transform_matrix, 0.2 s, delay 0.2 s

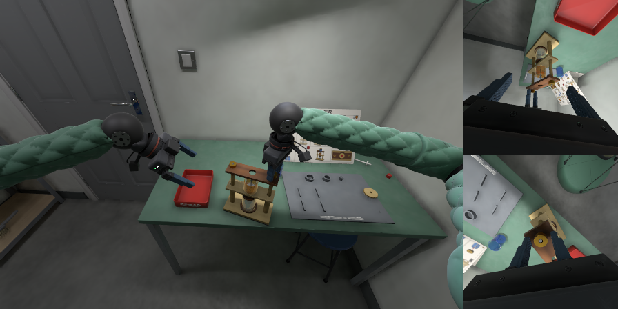R 553 -203 251, 0 0 -100, -69 72 0, 40. L 559 70 304, 9 -65 -75, 99 -3 15, 109. Base. Camera 147 -10 690, 76 -9 -64, -12 -99 0
right matrix: -0.725 -0.689 0.000 0.553 -0.689 0.725 0.004 -0.203 -0.003 0.003 -1.000 0.251; gripper: 0.040
left matrix: 0.118 0.989 0.093 0.559 0.756 -0.029 -0.654 0.070 -0.643 0.147 -0.751 0.304; gripper: 0.109
base: 0.000 0.000 0.000

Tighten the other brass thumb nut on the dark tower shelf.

right matrix: -0.044 -0.999 0.001 0.554 -0.999 0.044 0.007 -0.203 -0.007 -0.001 -1.000 0.252
left matrix: 0.118 0.989 0.093 0.559 0.757 -0.029 -0.653 0.070 -0.643 0.148 -0.752 0.304
